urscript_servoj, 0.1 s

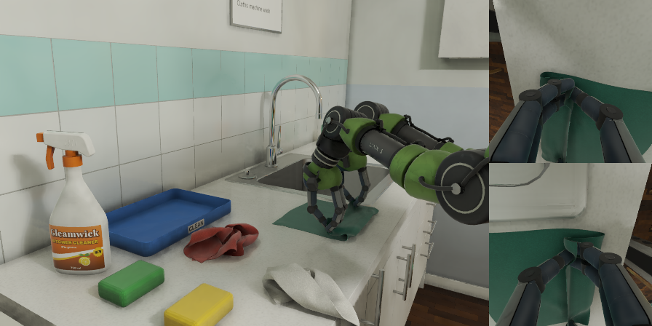R joints 14 18 95 10 -86 163, 574 -332 30, -21 0 -98, -97 -9 20, 0, tips 0 -4 146, 12 4 147, -12 4 146. L joints -37 35 67 -17 -80 -143, 576 -136 29, -20 0 -98, 98 0 -20, 0, tips 0 3 145, 12 -3 147, -12 -4 147. Torso joints 680. Base. Camera 285 687 381, 52 -82 -24, -84 -54 1
servoj([0.2425, 0.3152, 1.6537, 0.1706, -1.5029, 2.8430]) # right
rq_move(255) # right
set_thumb([0.000, -0.004, 0.146]) # right
set_index([0.012, 0.004, 0.147]) # right
set_middle([-0.012, 0.004, 0.146]) # right
servoj([-0.6490, 0.6118, 1.1766, -0.2954, -1.3900, -2.4980]) # left
rq_move(255) # left
set_thumb([0.000, 0.003, 0.145]) # left
set_index([0.012, -0.003, 0.147]) # left
set_middle([-0.012, -0.004, 0.147]) # left
set_torso([0.680])
set_base([0.000, 0.000, 0.0000])

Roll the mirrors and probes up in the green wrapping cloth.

servoj([0.2455, 0.3139, 1.6527, 0.1658, -1.4989, 2.8367]) # right
rq_move(254) # right
set_thumb([0.000, 0.022, 0.130]) # right
set_index([0.012, -0.016, 0.136]) # right
set_middle([-0.012, -0.014, 0.137]) # right
servoj([-0.6448, 0.6060, 1.1827, -0.2951, -1.3905, -2.5026]) # left
set_thumb([0.000, -0.021, 0.130]) # left
set_index([0.012, 0.015, 0.137]) # left
set_middle([-0.012, 0.016, 0.137]) # left
